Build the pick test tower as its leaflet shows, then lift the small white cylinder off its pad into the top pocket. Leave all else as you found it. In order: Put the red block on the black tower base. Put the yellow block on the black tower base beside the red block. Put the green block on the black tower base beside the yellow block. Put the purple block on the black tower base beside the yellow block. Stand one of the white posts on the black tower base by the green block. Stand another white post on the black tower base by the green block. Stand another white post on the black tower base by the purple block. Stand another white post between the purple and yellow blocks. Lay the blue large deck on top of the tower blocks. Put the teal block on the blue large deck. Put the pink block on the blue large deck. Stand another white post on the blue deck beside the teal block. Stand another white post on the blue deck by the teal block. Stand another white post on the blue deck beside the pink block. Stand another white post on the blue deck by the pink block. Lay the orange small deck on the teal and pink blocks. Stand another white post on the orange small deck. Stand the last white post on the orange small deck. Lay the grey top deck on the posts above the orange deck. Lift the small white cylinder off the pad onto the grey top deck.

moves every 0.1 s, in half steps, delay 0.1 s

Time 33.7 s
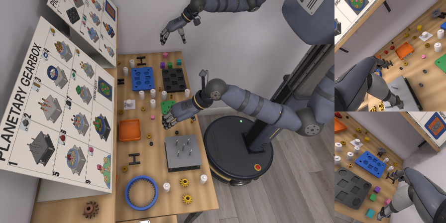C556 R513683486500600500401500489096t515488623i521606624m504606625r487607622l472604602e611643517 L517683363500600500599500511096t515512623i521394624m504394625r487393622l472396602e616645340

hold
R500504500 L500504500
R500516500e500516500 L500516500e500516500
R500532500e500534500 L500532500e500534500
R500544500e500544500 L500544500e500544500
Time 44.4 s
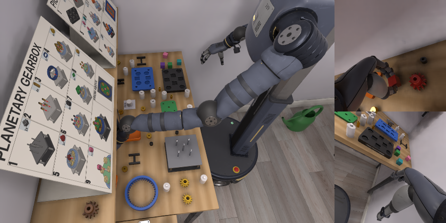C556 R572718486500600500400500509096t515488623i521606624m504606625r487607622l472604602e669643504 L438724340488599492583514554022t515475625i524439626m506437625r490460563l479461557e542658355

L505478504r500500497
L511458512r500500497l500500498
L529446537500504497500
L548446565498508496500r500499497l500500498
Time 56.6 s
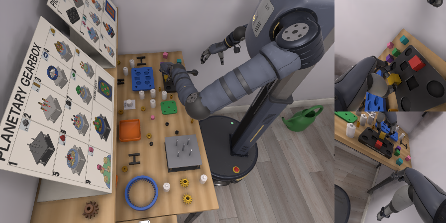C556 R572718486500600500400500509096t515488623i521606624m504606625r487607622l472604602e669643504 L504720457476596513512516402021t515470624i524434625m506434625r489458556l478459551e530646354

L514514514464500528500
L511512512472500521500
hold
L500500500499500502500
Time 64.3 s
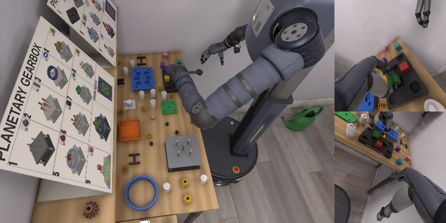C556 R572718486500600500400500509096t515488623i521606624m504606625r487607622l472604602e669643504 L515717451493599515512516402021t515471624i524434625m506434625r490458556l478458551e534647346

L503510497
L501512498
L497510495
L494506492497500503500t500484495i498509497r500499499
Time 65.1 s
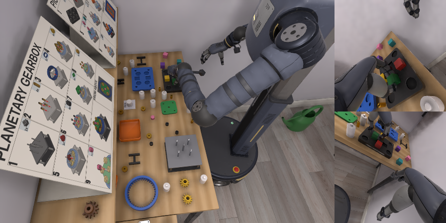C556 R572718486500600500400500509096t515488623i521606624m504606625r487607622l472604602e669643504 L516721452481598500509502400021t515470624i523433625m506434625r490457556l478458551e535650350

hold
L498500496499500502500
hold
hold
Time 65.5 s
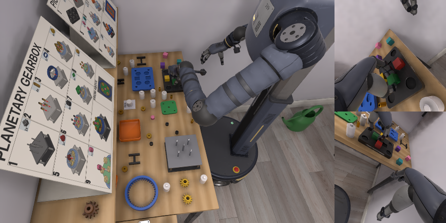C556 R572718486500600500400500509096t515488623i521606624m504606625r487607622l472604602e669643504 L516721452479598499509501400021t515470624i523433625m506434625r490457556l478458551e536652352

hold
Rr500499500
Ri501500500m501500500r500480501l501492504
Ri502500500m502500500r501448487l503463506
Ri502500500r502437457l507439486
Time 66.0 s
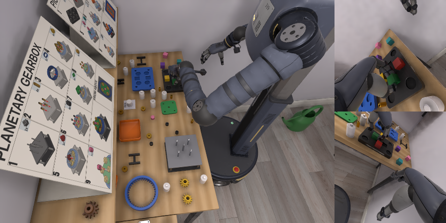C556 R572718486500600500400500509096t515488623i522606624m504606625r487594623l472599605e669643504 L516721452479598499509501400021t515470624i523433625m506434625r490457556l478458551e536652352

Rr502458447l506447460
Rr502486461l505473456
Rr501499487l501496474 Lt500485496m500510496
Rr500500498l500500491
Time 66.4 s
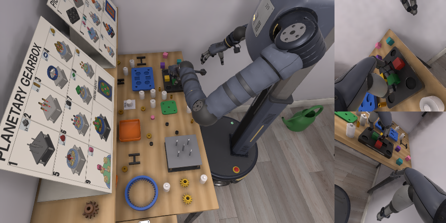C556 R572718486500600500400500509096t515488623i523606624m506606625r490540569l479538567e669643504 L516721452479598499509501400021t515470624i523433625m506434625r490457556l478458551e536652352

Rr500500498 L500500500500500500500
Rr500501497l500500498
Rr500500498l500500498
Rr500500499
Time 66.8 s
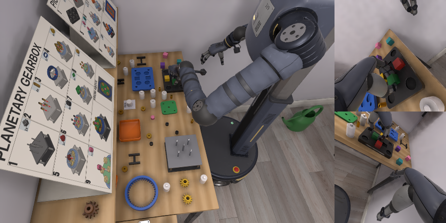C556 R572718486500600500400500509096t515488623i523606624m506606625r490540567l479538562e669643504 L516721452479598499509501400021t514471624i523434625m506434625r490457556l478458551e536652352

Rr500500499l500500498 L500500500
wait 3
R497498500t500501500i501498501m500499500 Lt500485496i500508498
R482490500t500509501i501488501m500491500 L501500498t500493498i500504499m500505498
R460484501500498500500t500512501i500486501m500488500 Lt500501500i499500500m500499500
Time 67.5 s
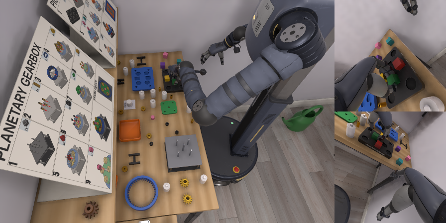C556 R572717486500600500400500509096t515488623i523605624m506606625r490540566l478539560e669643504 L516721452479598499509501400021t514471624i523434625m506434625r490457556l478458551e536652352

R426484502500496500500t500514501i500488500m500488500 Lt500502500i499498500m500498500
R395490505500494500500t500511500i500490499m500488500 Lt500503500i500497500m500497500
R378496504500494500500t500509500i500489500m500488500 Lt500503500i500496500m500497500
R373498500500494500500t500511500i500488500m500488500 L497496500t500506500i500495500m500496500r500502502l500501502
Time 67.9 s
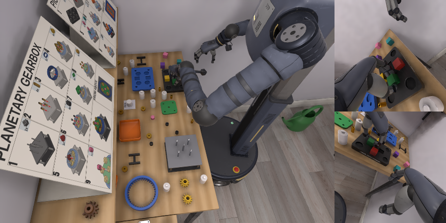C556 R554715486500600500400500506068t515505624i524587625m506589625r490540566l478539560e651659510 L516721451479598499509501400027t514474624i523431625m506431625r490457556l478458551e536652352

R373498500500494500500t500512500i500495500m501488500 L499476502i500497500r500501503l500501503
R377500502500494500500t500510500i500495500m501495500 L499456494501498498500t501503500i501499500r500502507l501502506
R377500502499494502500t500503500i500496500m500495500 L494448457501482493500l500500504
R378500501499494502500t500502500 L488452413502466488500l500500502
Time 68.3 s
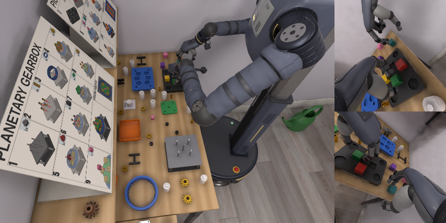C556 R530715487501600500400501502046t515516624i524578625m507577625r490540566l478539560e630669512 L516717451480598499510501400035t514478624i523427625m506428625r490459559l478460554e535650350

R379500502t500506499i500497500m500495499r500500499l500501499 L486468385504456485500r500500502l500500502
R385506504502496501500t500502500i500499500m500499500r499500500l500501500 L486486375505450484500r500500502
R417516507500496503500r500500501 L486498372507450482500r500500502e556476403
R454526506i500501500r500500501 L487504381507454485500r500500502l500500502e555470413
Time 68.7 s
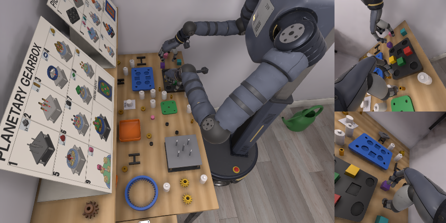C556 R501716488501600500400501498038t515520624i524574625m506574625r490540566l478539559e601674511 L513709425492600497544501410036t515478624i524427625m506428625r490460564l478460558e547646325

R483520502t500499500 L493514411506464489500
R497506500 L497522443504478493500r500500501l501500501
L497516472500490497500l501501501
hold
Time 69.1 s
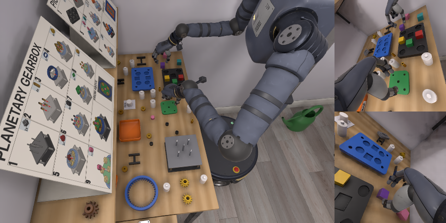C556 R498719488500600500400500497041t515519624i524575625m506574625r490540566l478539560e599674510 L512712409500600501562501422036t515478624i524428625m506428625r490460566l478460559e553643317

L500502500
L502500501500500500500
R501502498t500504500i500496500m500496500
R503514497t500505500i500495500m500495500
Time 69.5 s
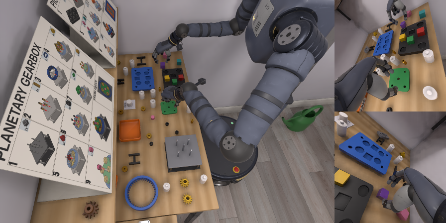C556 R497719488500600500400500497041t515519624i524575625m506574625r490540566l478539560e599674510 L511713408500600500563500423036t515478624i524428625m506428625r490460566l479461560e554643316

R503528497t500505500i500495500m500495500
R503528500t500504500i500495500m500495500
R503520500t500504500i500495500m500495500
Rt500504500i500495500m500495500
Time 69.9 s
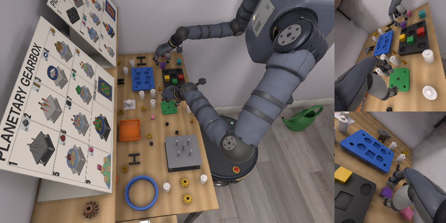C556 R498724488500600500400500497028t515525624i524568625m506568625r490540566l478539560e600674509 L511713408500600500563500423036t515478624i524428625m506428625r490460566l479461560e554643316

R500502500t500504500i500495500m500495500
Rt500499500i500497500m500499500
Rt500506498i499497499m500497498r500500499l501500499
Rt501514496i499495498m500495497r500500497l501500497
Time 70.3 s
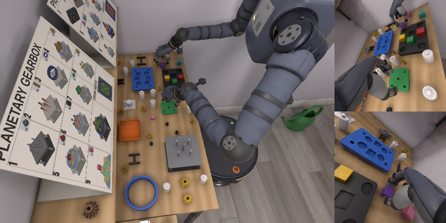C556 R498725488499600500400499497024t515526625i524565626m506565626r490540566l478539560e600674509 L512713408500600500563500423036t515478624i524428625m506428625r490460566l479461560e554643316

R500496500t502519495i499493498m500493497
R503480497500504500500i499493498r500500497
R505462494498510499500i499492498m499492498r500500497l501500498 L500500500
R510454485497524497500m499492497l501500498
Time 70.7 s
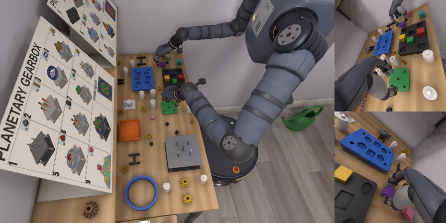C556 R498722487500600500400500499022t515528624i524565625m507565625r490540563l479540557e601674508 L511713408500600500563500423036t515478624i524428625m506428625r490460566l479461560e554643317

R514454480497540495500r500500497l500500498e504514451
R519468477494552495500r500500497l500500498e501512454
R522482477494556495500e500508469
R523490478494554495500r500501497l500501498e496504479
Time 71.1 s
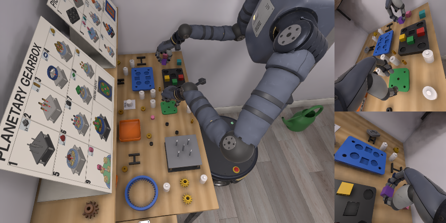C556 R502714483502600495405503530021t515528624i524565625m506564625r490540560l479540554e601677499 L511713408500600500563500423036t515478624i524428625m506428625r490460566l479461560e554643317

R521492478493554496500e491502482
R520496475491554498500e490502484
R522498474491554498500t501516495r500501499l500501498e488502483
R522500474493554499500e487502484
